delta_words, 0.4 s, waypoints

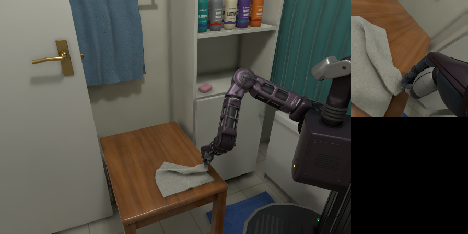R 123 739 887, -2 100 3, -46 -3 89, 0, tips 13 29 103, 18 36 103, 3 41 105, -10 38 103, -23 40 92. Camera 1299, -1 49 87, 100 2 0

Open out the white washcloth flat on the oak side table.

R left 23 up 19 away 43 tipnear 1 ccw 1 tipright 1 open 1t501508497i499497499m500496498r500500500l500500500
